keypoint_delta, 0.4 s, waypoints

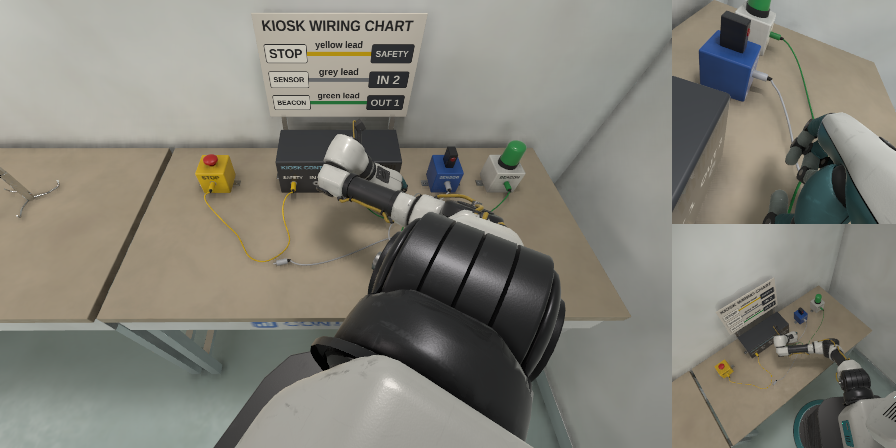R 138 643 590, 6 96 28, 98 -1 -18, 15, tips 17 25 106, 17 68 107, 6 43 74, -10 40 66, -22 39 60. Base. Head -57 53. Camera 727, 0 80 60, 100 0 0

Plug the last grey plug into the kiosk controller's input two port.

R502500500504500499495500500t500501500i500500499m500500499l500500500 B513506496
